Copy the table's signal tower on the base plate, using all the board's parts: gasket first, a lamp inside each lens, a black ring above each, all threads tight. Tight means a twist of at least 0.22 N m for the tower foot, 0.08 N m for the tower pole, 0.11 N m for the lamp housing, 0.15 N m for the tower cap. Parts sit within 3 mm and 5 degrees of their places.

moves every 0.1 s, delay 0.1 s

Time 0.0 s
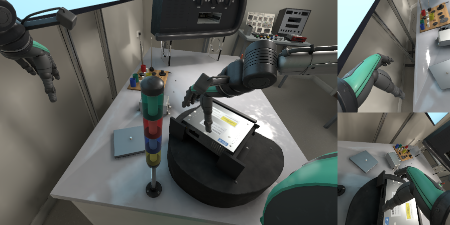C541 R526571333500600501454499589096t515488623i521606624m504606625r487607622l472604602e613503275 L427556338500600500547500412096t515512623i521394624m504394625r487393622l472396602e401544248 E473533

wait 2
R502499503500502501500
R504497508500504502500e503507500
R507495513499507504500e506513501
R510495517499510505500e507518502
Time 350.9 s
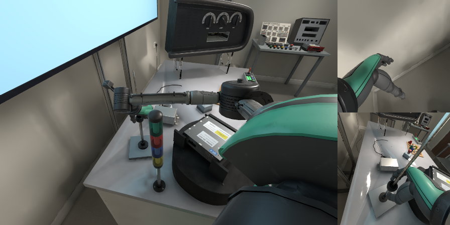C540 R471608373476595520565500576039t515522624i525575626m507576625r490542557l478541551e550556335 L377615260501600499598499478096t515512623i521394624m504394625r487393622l472396602e425598179 E458538

Rr500498507l501498505
Rr500499505l500499503
Rr500500504l500499502
Rr500500502l500500502
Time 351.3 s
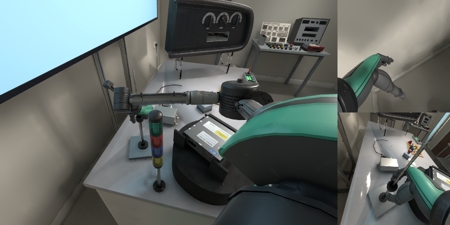C540 R471608373476595520565500576040t515520624i524575626m507575625r490540564l478539557e550556335 L377615260501600499598499478096t515512623i521394624m504394625r487393622l472396602e425598179 E458538

R501499500500495500500l501500502
R501499500500482500500
R502500501500472500500t500504501i500494500m500495500r500500501l500500502
R503500501500467501500t500510501i500488500m500499500
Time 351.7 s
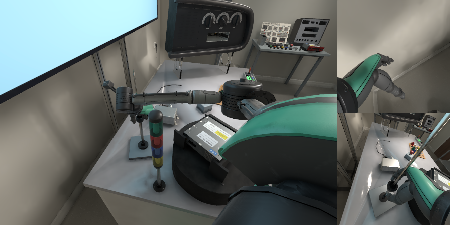C540 R472608373474595516552500585040t515520624i524575626m507575625r490540565l479539559e557554334 L377615260501600499598499478096t515512623i521394624m504394625r487393622l472396602e425598179 E458538

R502499501500472501500t500501500i500498500m500499500
R500499499500484501500t500505498i499498498m500498499r500500499l501501498
Rt501512496i498494497m500493498r500500497
Rt502517495i499490497m499491497l501500497
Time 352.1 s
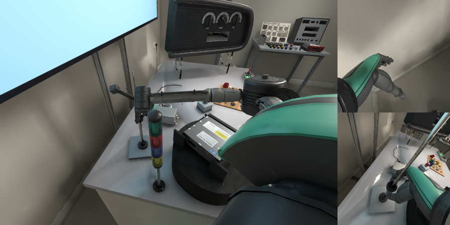C540 R472608373470595508524500597032t515526624i524573625m506573625r490540565l479539559e565552333 L377615260501600499598499478096t515512623i521394624m504394625r487393622l472396602e425598179 E458538

Ri499490498r500500497l501500497
Rt502516496i499487498m500489497r500500497
Rr500500497l500500498
Rr500500497l500500498
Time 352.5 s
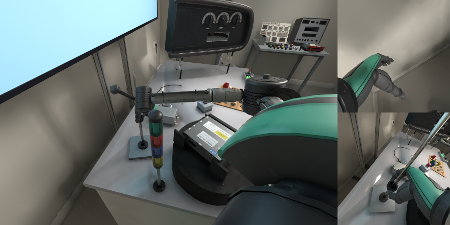C540 R472608373470595508523500597029t515528623i524572625m506572625r490540561l479539555e565552333 L377615260501600499598499478096t515512623i521394624m504394625r487393622l472396602e425598179 E458538

R499499499500505500500l500500498
R499500499500514500500i498489497r500501497l500501498e485502504
R498500498500522500500
R498500498500525499500
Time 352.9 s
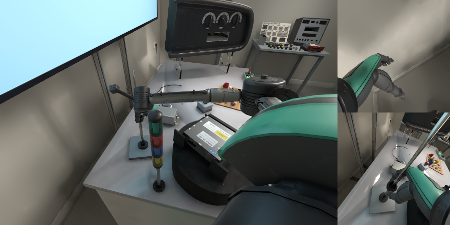C540 R472608373470595511535500594029t515527624i524571625m506571625r490541558l479540553e560553334 L377615260501600499598499478096t515512623i521394624m504394625r487393622l472396602e425598179 E458538

R498500498500521499500r499501499l500501499
R498499498500512500500
R499499499
Rr500501499l500501499
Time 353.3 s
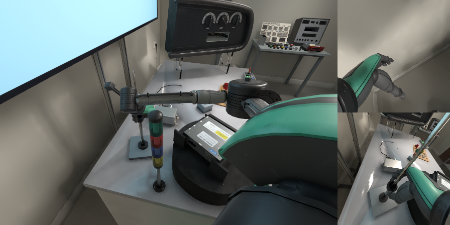C540 R472608373474595517555500583029t515527624i524571625m506571625r490542557l478541552e555555334 L377615260501600499598499478096t515512623i521394624m504394625r487393622l472396602e425598179 E458538

hold
hold
R499500499500507500500
R499500498500513500500
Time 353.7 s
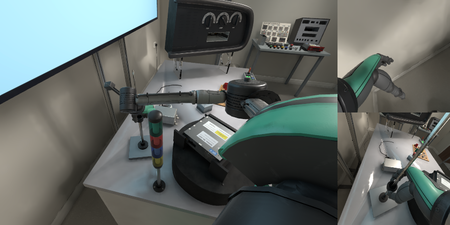C540 R472608373474595518558500582029t515527624i524571625m506571625r490542556l478542551e553555335 L377615260501600499598499478096t515512623i521394624m504394625r487393622l472396602e425598179 E458538

R498500498500511500500
hold
R499499499
hold
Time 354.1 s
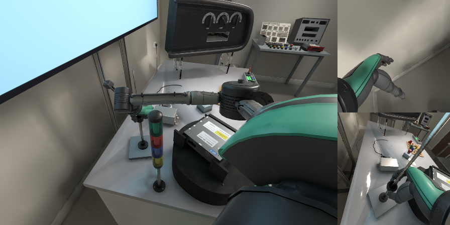C540 R471608373476595520565500576029t515527624i524571625m506571625r490542556l478542551e550557335 L377615260501600499598499478096t515512623i521394624m504394625r487393622l472396602e425598179 E458538

hold
Rt501513496i499492498m500493498r500501500
Rt500504499i500497499m500497499r500501500
Rt500499500i500501500m500501500r500499500
Rt500499500i500501500m500501500r500499500
Rt500498500i500501500m500501500
Rt500497500i500502500m500502500
Rm500502500
Ri499502500
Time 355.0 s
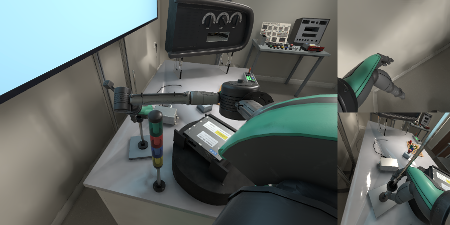C540 R471608373476595520565500576036t515524624i524575625m506575625r490542556l478542551e550557335 L377615260501600499598499478096t515512623i521394624m504394625r487393622l472396602e425598179 E458538

Ri500501500
Ri500499500
hold
Rt500497500m500499500r500499502l500499501
Rr500498503
R500500500500497500500l500499501
R501500501500478500500r500500502l500500501
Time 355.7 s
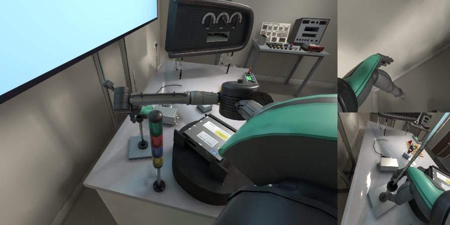C540 R471608373476595520565500576039t515521624i524575625m506575625r490540558l478541552e551556335 L377615260501600499598499478096t515512623i521394624m504394625r487393622l472396602e425598179 E458538

R503500502500456500500t500501501i500497500m500497500r500500507l501498508e547482495
R504500503500444500500t500507501i500491500m500499500r500500507
R504499502500445501500t500502501i500496500
R502498501500464501500t500504499i499499499m500498499r500500501l500500501
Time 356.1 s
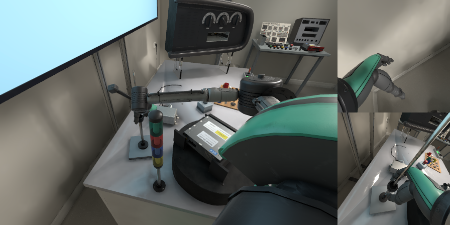C540 R472608373470595504512500599034t515524625i524571626m506574625r490540565l479539559e569549332 L377615260501600499598499478096t515512623i521394624m504394625r487393622l472396602e425598179 E458538

R500498499500484501500t501509497i499496498m500494498r500500497l501500498
Rt502517495i498491498m500491498
R499499499t501509498i499494499m500495499r500500497l501501497
Rt501510498i499493499m500494499r500500497
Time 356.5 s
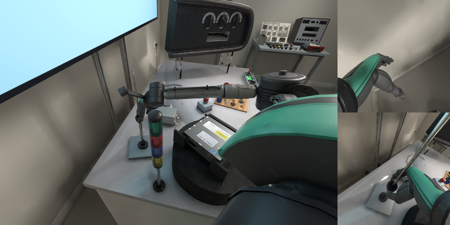C540 R472608373470595497489500599030t515527623i523572625m506572625r490540563l479539557e572548331 L377615260501600499598499478096t515512623i521394624m504394625r487393622l472396602e425598179 E458538

Rt501512497i499491498m500493498r500500497l501500498
Rt502514496i499490498m500492498r500500497l500500498
R499499499500503501500r500500497l500500498
R498499498500520500500t502517495i499487497m500489497l500500498
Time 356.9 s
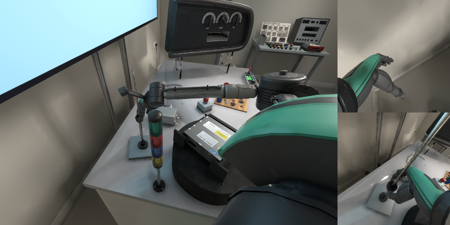C540 R472608373469595497489500599029t515527623i523572625m506571625r490540560l479540554e572548331 L377615260501600499598499478096t515512623i521394624m504394625r487393622l472396602e425598179 E458538

R498499497500537500500r500501498l500501498e469510510
R497500496500548500500i499488498l500501498
R496499497501547499500t503517495
R497499497501531499500r499501499l500501499
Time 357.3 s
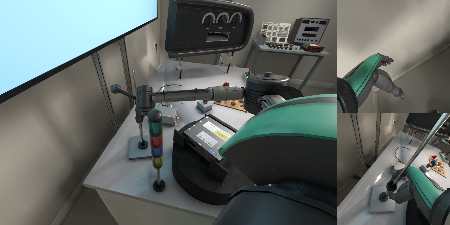C540 R472608373471595512539501592029t514527623i524571625m507571625r490541557l479541552e558553334 L377615260501600499598499478096t515512623i521394624m504394625r487393622l472396602e425598179 E458538

R498499498500513499500
hold
Rt504517495i498488497r500501499
hold
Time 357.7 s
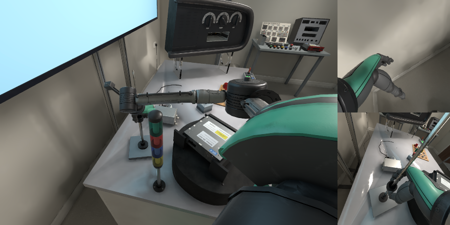C540 R472608373474595517555500583029t514527623i524571626m507571625r490541557l478541551e554555335 L377615260501600499598499478096t515512623i521394624m504394625r487393622l472396602e425598179 E458538

hold
R498499499500507500500
R498499499500513500500
R498500499501511500500
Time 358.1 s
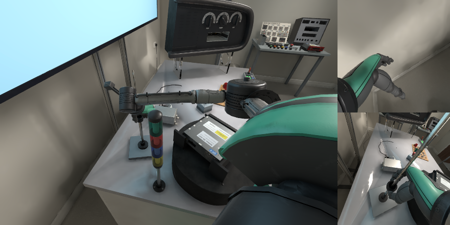C540 R472608373475595518560500580029t514527623i524571626m507571625r490542556l478541551e551556335 L377615260501600499598499478096t515512623i521394624m504394625r487393622l472396602e425598179 E458538

hold
hold
Rt505517495r500501499
hold
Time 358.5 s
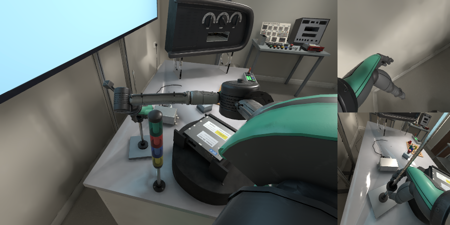C540 R472608373477595521565500576029t514527623i524571626m507571625r490542556l478541551e550556335 L377615260501600499598499478096t515512623i521394624m504394625r487393622l472396602e425598179 E458538

hold
Rt502509498i499494499m500495499
Rt499500500i500499500m500499500
Rt500499500i500501500m500501500
Rt500499500i500501500m500501500
Rt500498500i500502500m500502500
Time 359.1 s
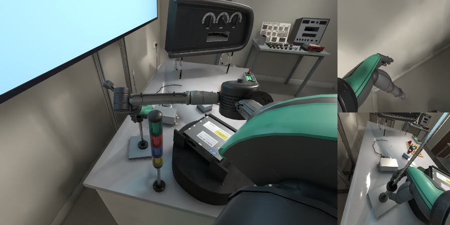C540 R471608373477595521565500576033t514525624i524574626m506573626r490543556l478541551e550556335 L377615260501600499598499478096t515512623i521394624m504394625r487393622l472396602e425598179 E458538

Rt500497500i500502500m500502500
Ri500502500m500502500
Rm500502499
Rm500501499
hold
Rt501498500i500499499m500498500r500498503l501498502
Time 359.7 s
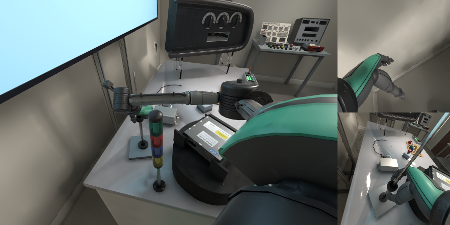C540 R471608373477595521565500576038t514523624i524576626m506576625r490543556l478541551e550556335 L377615260501600499598499478096t515512623i521394624m504394625r487393622l472396602e425598179 E458538

Rt501497501r500498506l501498506
Rm500499501r500499504
Rr500500502
Rt500499500r500500502l500500502
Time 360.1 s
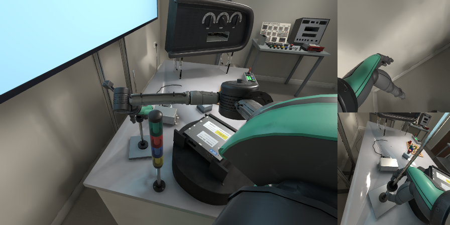C540 R471608373477595521565500576040t515520624i524575625m506575626r490541561l479539557e550556335 L377615260501600499598499478096t515512623i521394624m504394625r487393622l472396602e425598179 E458538

R501499501499488500500
R502500502499468500500r500500502
R503500502500453501500r500500502
R504499501500447501500e551477490
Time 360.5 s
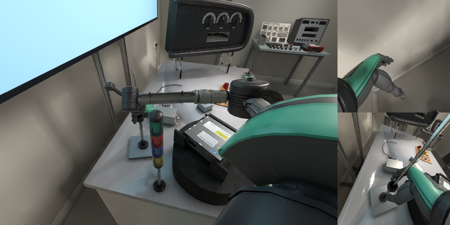C540 R472608373471595510534500594041t514519624i524575625m506575626r490541563l479539558e562553334 L377615260501600499598499478096t515512623i521394624m504394625r487393622l472396602e425598179 E458538

R503498502500446501500l500500501
R501499502499447501500r500499501
R500500502499450501500t501505500i500496501m500494500r500499502l500500501
R500498503500456502500t501511500i500501501m500492500
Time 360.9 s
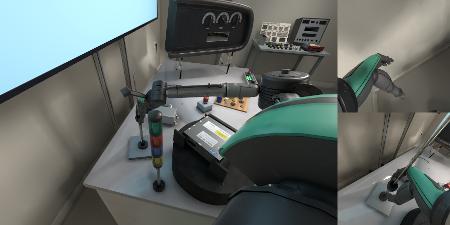C540 R472608373473595487462501593040t515520624i524575625m506574626r490540565l478539559e575546330 L377615260501600499598499478096t515512623i521394624m504394625r487393622l472396602e425598179 E458538

R500498503500462502500t501502500i499500500m500498499
R499497501500470502500t500505499i499497499m500497498r500501498l501500499e496495503
R498497500500483502500t501510497i499492499m500494497r500500497l501500497
Rt501515495i499491498m500491497r500500497
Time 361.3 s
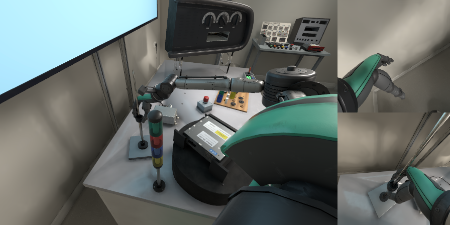C540 R473608373479595477428500570031t515527624i523573625m506572625r490540564l479539558e574544330 L377615260501600499598499478096t515512623i521394624m504394625r487393622l472396602e425598179 E458538

Rt501512496i499493498m500493497r500500497l501500497
Rt501513496m500492497r500500497
Rt501514496i499493499r500500497l500500498
Rr500500497l500500498
Rl500500498
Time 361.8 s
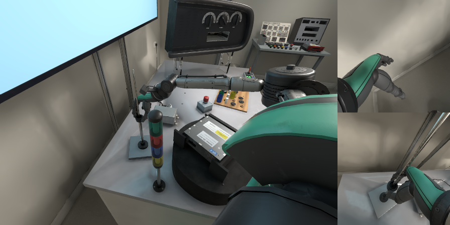C540 R473608373478595477428500569029t516528623i523573625m505572625r490540560l479539554e574544330 L377615260501600499598499478096t515512623i521394624m504394625r487393622l472396602e425598179 E458538

R500498498501506500500
R500499497500519499500r500501498l500501498
R500499496500530499500e504506497
R500499496500539499500e500512498
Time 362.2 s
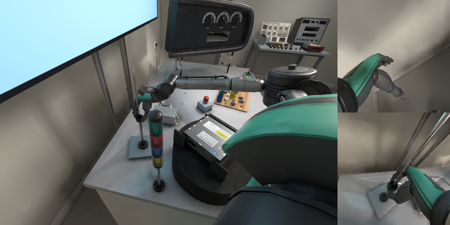C540 R472608373476595481440501580029t514528623i523572625m506572625r491540558l479540552e576545329 L377615260501600499598499478096t515512623i521394624m504394625r487393622l472396602e425598179 E458538

R500499497501545500500m500490497r499501499l500501499e492515501
R499498497501549500500
R499498497502551500500t505512497r499502499
R498498497501551499500
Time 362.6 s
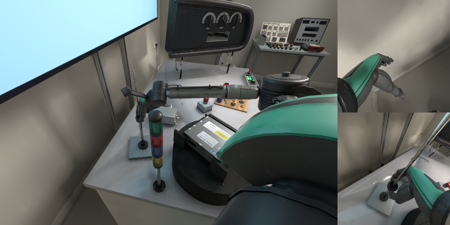C540 R472608373469595498497501600029t512529623i524573625m506573625r490541556l478541551e569552331 L377615260501600499598499478096t515512623i521394624m504394625r487393622l472396602e425598179 E458538

R498499498501551499500e450518511
R499498498501539499500
R499498498502521499500t507512497
hold
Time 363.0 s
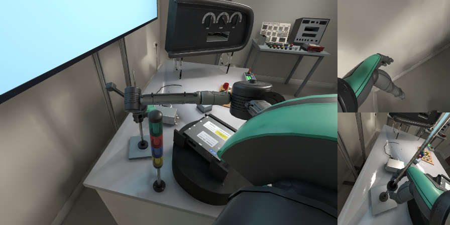C540 R472608373473595516553500585029t511529623i524573625m506572625r490543556l478541551e555557334 L377615260501600499598499478096t515512623i521394624m504394625r487393622l472396602e425598179 E458538

Rt509512497i498492498
R501499500500501500500
R500499500
hold
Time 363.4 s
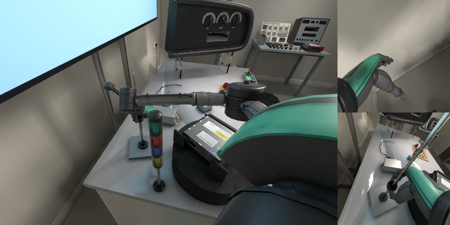C540 R472608373474595517555500584029t512529623i524573625m506572625r490543556l478541551e555557334 L377615260501600499598499478096t515512623i521394624m504394625r487393622l472396602e425598179 E458538

R500499500500505500500t510513497
R499499500500512500500
R499499499500513500500
Rt511514496m500492497
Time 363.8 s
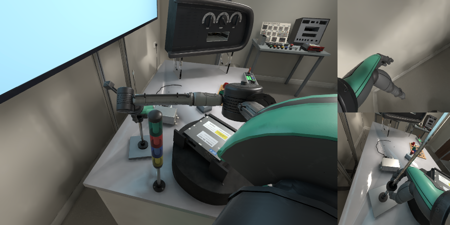C540 R471608373476595520564500577029t514528623i524573625m506571625r490543556l478541551e551558334 L377615260501600499598499478096t515512623i521394624m504394625r487393622l472396602e425598179 E458538

hold
hold
Rt508513496
Rt504506499i499496499m500496499
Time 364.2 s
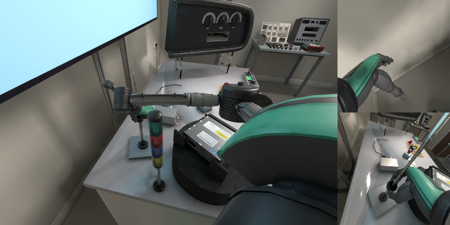C540 R471608373476595520565500576030t515528623i524573625m506572625r490543556l478541551e551558334 L377615260501600499598499478096t515512623i521394624m504394625r487393622l472396602e425598179 E458538

Rt499500500i500499500m500500501
Rt500499500i500501500m500501500
Rt500498500i500502500m500501500
Rt501498500i500502500m500502499
hold
Rt500499500
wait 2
R501500501500487500500m500498500e514492500
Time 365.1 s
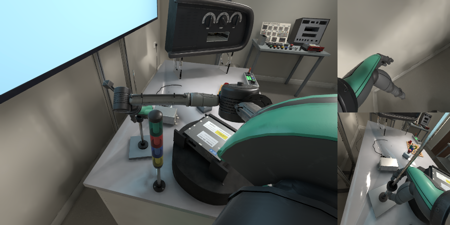C540 R471608373476595520565500576036t515525623i524576625m506575625r490543556l478541551e550558334 L377615260501600499598499478096t515512623i521394624m504394625r487393622l472396602e425598179 E458538

R501500501500474500500t500499501i500497500m501498501r500498510l501498509
R503500501500467500500t500501501i500492500m501501501
R503500500500469501500i500488500
R501499500500479501500t501503500i499501500
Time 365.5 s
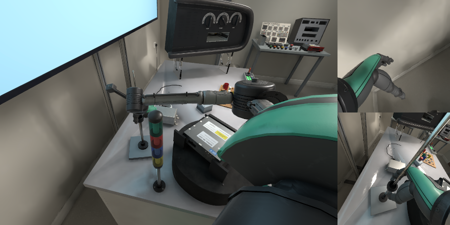C540 R472608373471595510531500595034t515525624i525572626m507575625r490541565l479539559e562554333 L377615260501600499598499478096t515512623i521394624m504394625r487393622l472396602e425598179 E458538

Ri499497499m500498499
Rt501510497i499493498m500493498r500500498l500500498
Rt501517495i499488497m499490497r500500497
Rt502519494i499486497m499491497l501500497
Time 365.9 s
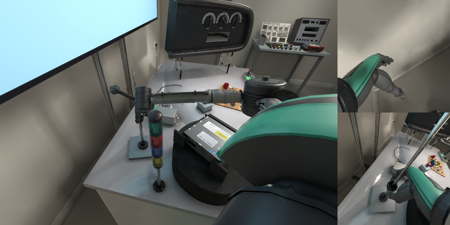C540 R472608373470595508524500597030t515528623i524573625m506573624r490541564l479539558e565553333 L377615260501600499598499478096t515512623i521394624m504394625r487393622l472396602e425598179 E458538

Rm500491498r500500497
Ri498487497r500500497l501501497
R500500499500502500500t502517495
R499500499500510500500r500501497l500500498
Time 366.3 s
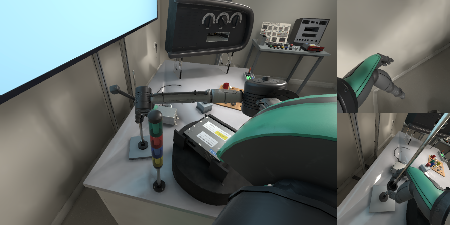C540 R472608373470595508525500597029t515528623i524572625m507572625r490541561l479540555e564553332 L377615260501600499598499478096t515512623i521394624m504394625r487393622l472396602e425598179 E458538

R498500499500519500500l500500498
R498500498500524500500
R498500498500523499500t505517495r500501497l500501498e474507505
R499500499500516499500
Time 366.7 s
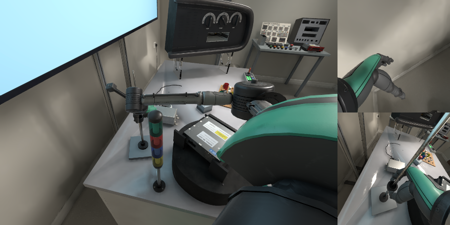C540 R471608373473595515550500586028t511529623i525572625m507573625r490542558l479540553e556556334 L377615260501600499598499478096t515512623i521394624m504394625r487393622l472396602e425598179 E458538

Rt509516495
Rm499489496r500501499l500501499
Rt511516495
hold
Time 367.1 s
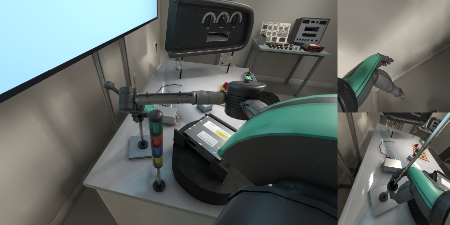C540 R471607373474595517555500584028t510529623i525571625m507573625r490543556l478541551e554556334 L377615260501600499598499478096t515512623i521394624m504394625r487393622l472396602e425598179 E458538

Rt512517496
R500500499500502500500
R500500499500508500500
R499500499500513500500
R499500499501511500500t512518495i497487497m499491497
